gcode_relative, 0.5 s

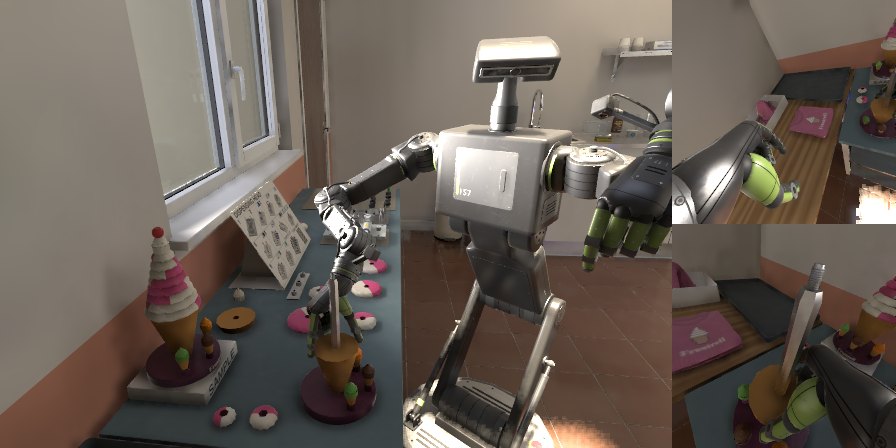R 594 -44 129, 16 41 -90, 94 -34 1, 66, tips 15 -9 124, 15 100 125, 6 45 63, -10 43 55, -22 42 51. L 472 354 412, -1 -18 -98, -100 7 0, 27, tips 15 -18 124, 15 -76 125, 6 -43 74, -10 -41 66, -22 -39 60. Base. Camera 1046 465 648, -64 -69 -35, -72 69 -4

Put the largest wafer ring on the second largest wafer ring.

T1 G91 G1 X0.2 Y0.0 Z-0.5 A0.0 B0.0 C0.0 S71.8
T1 M100 (thumb) 0.5 -3.8 -1.3
T1 M100 (index) 0.1 5.6 -1.2
T1 M100 (middle) 0.0 -1.3 9.6
T1 M100 (ring) 0.6 -3.1 6.0
T1 M100 (little) 0.5 -2.2 5.2
T2 G91 G1 X0.0 Y0.0 Z0.0 A0.0 B0.0 C0.0 S26.8
